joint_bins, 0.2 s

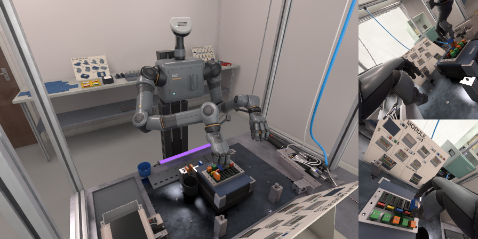R joints 46 29 -44 97 22 -90 61, 646 -76 171, -1 0 -100, 99 -14 -1, 12, tips 15 26 123, 25 64 124, 6 44 64, -13 42 56. L joints -4 13 -3 130 29 -60 -11, 550 205 163, 42 -20 -88, -81 35 -47, 55, tips 17 -11 124, 27 -82 125, 6 -83 125, -16 -84 121. Torso joints 673. Base. Camera 1126 -445 692, -82 33 -47, 38 92 -3

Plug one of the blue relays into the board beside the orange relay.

129 124 124 116 125 136 129 0 128 128 128 128 128 128 128 128 128 128 128 128 128 128 128 128 128 128 128 147 128 128 128 128 128 128 128 128 128 128 128 128 128 128 128 128
